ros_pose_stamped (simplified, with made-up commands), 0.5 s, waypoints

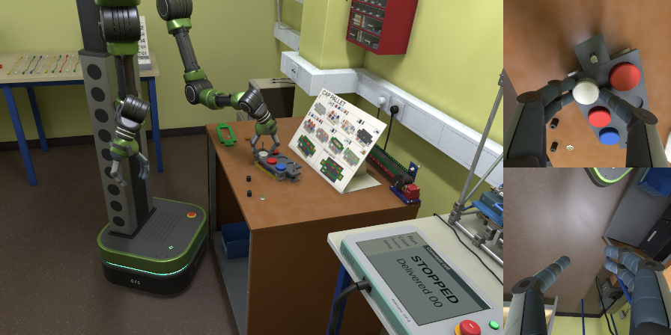R 207 -467 116, 16 0 -99, 55 83 9, 50, tips 0 -34 146, 12 33 146, -12 33 146. L 560 -41 58, -3 -2 -100, 94 35 -3, 34, tips 0 25 145, 12 -25 146, -12 -26 146. Base. Camera 835 -1460 826, -19 84 -50, 97 24 4
right_pose: {position: {x: 0.2066, y: -0.4669, z: 0.1160}, orientation: {x: 0.291, y: 0.953, z: 0.024, w: 0.075}}
right_gripper: {position: 0.0500}
right_thumb: {thumb_x: 0.0000, thumb_y: -0.0340, thumb_z: 0.1457}
right_index: {index_x: 0.0115, index_y: 0.0331, index_z: 0.1464}
right_middle: {middle_x: -0.0115, middle_y: 0.0331, middle_z: 0.1464}
left_pose: {position: {x: 0.5603, y: -0.0410, z: 0.0580}, orientation: {x: -0.571, y: -0.820, z: 0.015, w: 0.007}}
left_gripper: {position: 0.0336}
left_thumb: {thumb_x: 0.0000, thumb_y: 0.0253, thumb_z: 0.1447}
left_index: {index_x: 0.0115, index_y: -0.0249, index_z: 0.1463}
left_middle: {middle_x: -0.0115, middle_y: -0.0259, middle_z: 0.1463}
base: {forward: 0.0000, left: 0.0000, turn_left: 0.000}

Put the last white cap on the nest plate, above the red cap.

right_thumb: {thumb_x: 0.0000, thumb_y: -0.0339, thumb_z: 0.1459}
right_index: {index_x: 0.0115, index_y: 0.0334, index_z: 0.1464}
right_middle: {middle_x: -0.0115, middle_y: 0.0334, middle_z: 0.1464}
left_pose: {position: {x: 0.5602, y: -0.0331, z: 0.1021}, orientation: {x: -0.564, y: -0.825, z: 0.015, w: 0.007}}
left_gripper: {position: 0.0541}
left_thumb: {thumb_x: 0.0000, thumb_y: 0.0359, thumb_z: 0.1447}
left_index: {index_x: 0.0115, index_y: -0.0353, index_z: 0.1463}
left_middle: {middle_x: -0.0115, middle_y: -0.0355, middle_z: 0.1464}
base: {forward: 0.0001, left: -0.0002, turn_left: 0.000}
